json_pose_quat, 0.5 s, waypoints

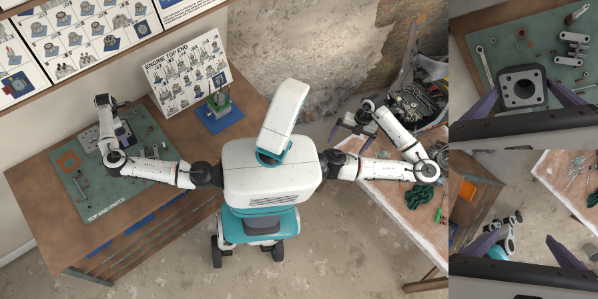R 196 -388 179, -18 10 -98, -50 -87 0, 128. L 419 609 67, 0 0 -100, -92 -40 0, 128. Base. Camera -411 228 1465, 44 -6 -89, -10 -99 2
{"right": {"position": [0.196, -0.388, 0.179], "rotation": [0.026, -0.961, 0.257, 0.099], "gripper": 0.128}, "left": {"position": [0.419, 0.609, 0.067], "rotation": [0.001, -0.837, 0.546, 0.000], "gripper": 0.128}, "base": [0.000, 0.000, 0.000]}

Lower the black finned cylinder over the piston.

{"left": {"position": [0.419, 0.609, 0.060], "rotation": [0.001, -0.840, 0.543, 0.000], "gripper": 0.088}}
